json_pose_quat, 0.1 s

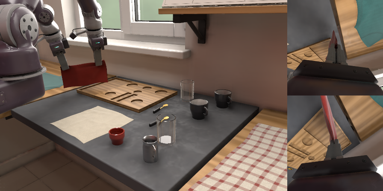R 547 -61 928, 18 11 -98, 65 73 21, 2. L 442 38 927, 29 2 -96, 65 73 21, 7. Base. Camera -333 -745 1161, 83 44 -34, 45 -89 -4
{"right": {"position": [0.547, -0.061, 0.928], "rotation": [0.065, 0.356, 0.928, 0.086], "gripper": 0.002}, "left": {"position": [0.442, 0.038, 0.927], "rotation": [0.134, 0.365, 0.919, 0.063], "gripper": 0.007}, "base": [0.000, 0.000, 0.000]}

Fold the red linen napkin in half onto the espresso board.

{"right": {"position": [0.574, -0.058, 0.925], "rotation": [0.070, 0.298, 0.946, 0.108], "gripper": 0.000}, "left": {"position": [0.457, 0.027, 0.925], "rotation": [0.140, 0.304, 0.938, 0.086]}}
